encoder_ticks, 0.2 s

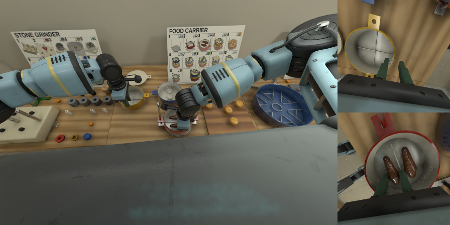R joints 116 22 -124 118 75 -60 21, 369 -90 37, 5 0 -100, 98 -19 5, 31. L joints 102 35 -96 96 82 -80 -30, 500 167 83, 0 0 -100, -100 4 0, 27. Torso joints 456. Base. Head -6 60. Camera 149 -7 555, 49 -5 -87, -10 -99 0
3363,2299,638,3393,2899,1363,2284,31,3206,2450,961,3142,2979,1135,1702,27,456,0,0,2048,1982,2733

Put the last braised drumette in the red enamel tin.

3361,2299,638,3392,2897,1364,2284,26,3206,2450,961,3142,2979,1135,1702,27,456,0,0,2048,1983,2732
